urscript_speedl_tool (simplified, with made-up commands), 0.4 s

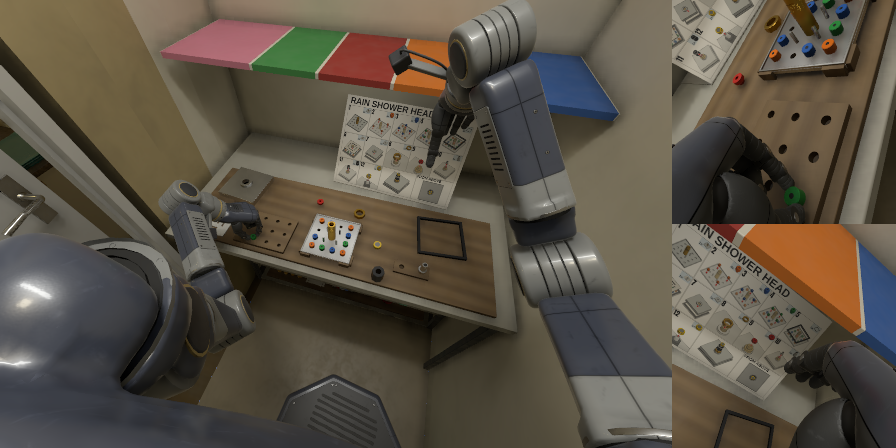R 202 317 445, 0 100 0, 39 0 92, 96, tips 15 -12 123, 21 106 124, 4 106 125, -13 107 122, -28 104 102. L -255 647 452, 0 100 0, -86 0 -50, 5, tips 15 -32 125, 16 -60 126, 7 -44 67, -10 -41 60, -21 -41 54. Camera 689, 0 80 61, 100 0 0

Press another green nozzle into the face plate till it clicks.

right: speedl(in_tool([0.000, 0.000, 0.000, 0.00, 0.00, 0.00]), a=5)
right: rq_move(0)
right: set_thumb([0.000, 0.000, 0.000])
right: set_index([0.000, 0.000, 0.000])
right: set_middle([0.000, 0.000, 0.000])
right: set_ring([0.000, 0.000, 0.000])
right: set_little([0.000, 0.000, 0.000])
left: speedl(in_tool([0.005, -0.011, -0.060, 0.00, 0.00, 0.00]), a=5)
left: rq_move(255)
left: set_thumb([0.000, 0.000, 0.000])
left: set_index([0.000, 0.000, 0.000])
left: set_middle([0.000, 0.000, 0.000])
left: set_ring([0.000, 0.000, 0.000])
left: set_little([0.000, 0.000, 0.000])
